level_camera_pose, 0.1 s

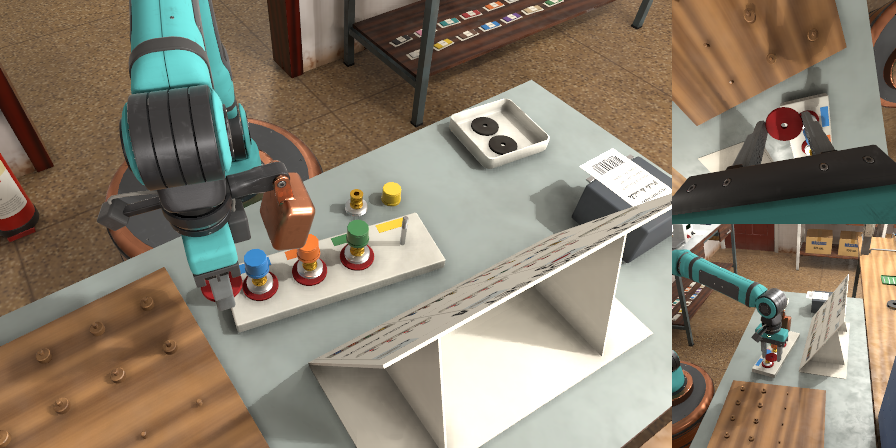R -144 547 376, -1 100 0, -34 0 94, 49. Camera 664, -1 76 65, 100 1 0
R464637344499600500466500594049

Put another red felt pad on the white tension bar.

R481637354500600500466500594039
